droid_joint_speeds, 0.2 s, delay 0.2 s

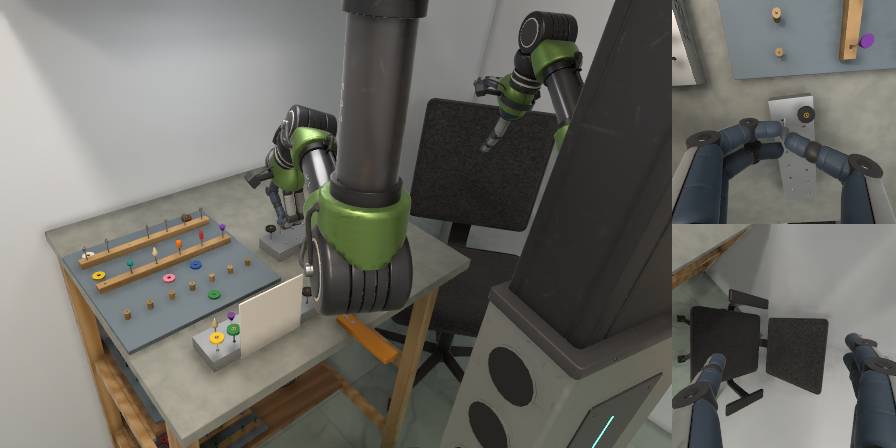R joints 15 -16 141 3 -115 4, 430 -311 260, 73 -20 -65, 61 -23 76, 126, tips 0 -75 146, 12 74 147, -12 74 147. L joints -15 -14 112 -17 -61 -155, 433 156 81, 1 1 -100, 99 12 1, 0, tips 0 9 130, 12 -10 131, -12 -7 130. Torso joints 784. Base. Camera -324 471 629, 72 -42 -55, -45 -89 9

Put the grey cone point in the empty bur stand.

[0.00, 0.00, 0.00, 0.00, 0.00, 0.00, 0.00, 0.000, 0.000, 0.000, 0.000, 0.000, 0.000, 0.000, 0.000, 0.000, 0.00, 0.00, -0.01, 0.01, 0.00, 0.00, 1.00, 0.000, 0.000, 0.000, 0.000, 0.000, 0.000, 0.000, 0.000, 0.000, 0.000, 0.000, 0.000, 0.00]
